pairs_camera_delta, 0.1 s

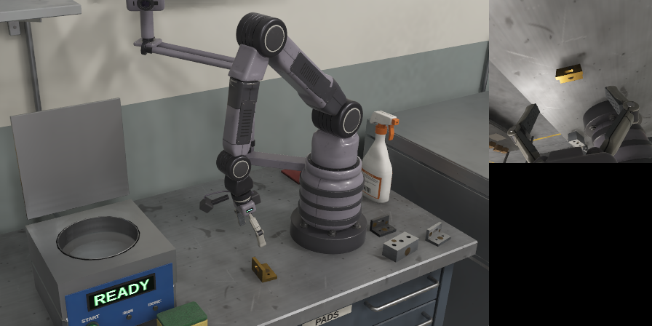R 18 168 1502, 21 83 52, -44 -39 81, 92. Camera 919, 1 -90 -43

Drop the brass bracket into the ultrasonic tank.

position x=+3 y=+7 z=+4 rotation rx=+0.1 ry=+0.4 rz=-0.7
